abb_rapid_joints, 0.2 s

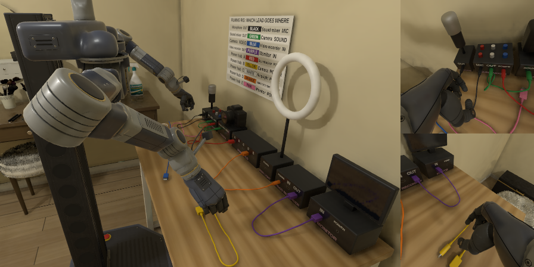R joints 94 92 -135 125 -163 52 -39, 343 -377 74, 29 27 -92, 42 -90 -13, 21, tips 15 22 125, 15 72 126, 6 44 74, -10 40 66, -21 39 59. L joints 77 97 -122 112 -137 42 -71, 448 343 101, 11 -29 -95, -76 -64 11, 9, tips 17 -29 107, 18 -64 108, 6 -44 74, -10 -40 66, -21 -39 59. Torso joints 580. Base. Camera 131 -900 567, 27 87 -43, 96 -29 0
T_ROB_R: MoveAbsJ [94.4,91.9,-134.9,125.4,-163.5,52.0,-38.6], vmax, fine, tool0;
T_ROB_R: g_MoveTo 20.6;
T_ROB_R: Set_thumb [15.5,22.0,124.7];
T_ROB_R: Set_index [15.0,71.6,125.6];
T_ROB_R: Set_middle [6.5,43.7,74.0];
T_ROB_R: Set_ring [-9.9,40.3,66.1];
T_ROB_R: Set_little [-21.2,39.3,59.3];
T_ROB_L: MoveAbsJ [77.1,96.6,-122.4,112.0,-137.4,41.8,-70.9], vmax, fine, tool0;
T_ROB_L: g_MoveTo 9.3;
T_ROB_L: Set_thumb [17.4,-29.5,106.5];
T_ROB_L: Set_index [18.0,-63.9,108.2];
T_ROB_L: Set_middle [6.1,-43.6,74.3];
T_ROB_L: Set_ring [-10.0,-40.5,65.9];
T_ROB_L: Set_little [-21.3,-39.4,59.3];
Set_torso [580.4];
Set_base [0.0,0.0,0.0];

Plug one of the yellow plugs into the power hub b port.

T_ROB_R: MoveAbsJ [102.9,85.5,-131.8,125.1,-163.3,47.5,-56.7], vmax, fine, tool0;
T_ROB_R: g_MoveTo 20.2;
T_ROB_R: Set_thumb [15.3,22.1,124.7];
T_ROB_R: Set_index [14.9,71.6,125.6];
T_ROB_R: Set_middle [6.4,43.8,74.1];
T_ROB_R: Set_ring [-10.0,39.7,65.6];
T_ROB_R: Set_little [-21.1,39.3,59.1];
T_ROB_L: MoveAbsJ [77.0,96.4,-122.4,111.9,-137.5,41.8,-71.0], vmax, fine, tool0;
T_ROB_L: g_MoveTo 9.0;
T_ROB_L: Set_thumb [17.3,-29.7,106.5];
T_ROB_L: Set_index [18.0,-63.7,108.2];
T_ROB_L: Set_middle [6.1,-43.9,74.6];
T_ROB_L: Set_ring [-10.0,-40.1,65.4];
T_ROB_L: Set_little [-21.2,-39.3,59.1];
Set_base [0.1,0.0,0.0];
